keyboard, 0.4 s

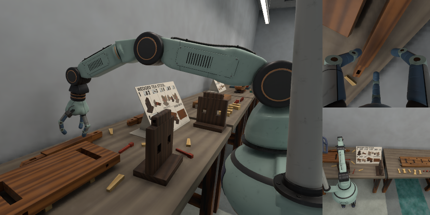R -372 319 774, -14 99 7, -88 -16 45, 77, tips 0 -46 147, 41 24 146, -40 23 146. Base. Camera 399, 1 25 97, 100 -4 0

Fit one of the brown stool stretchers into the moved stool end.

> f39
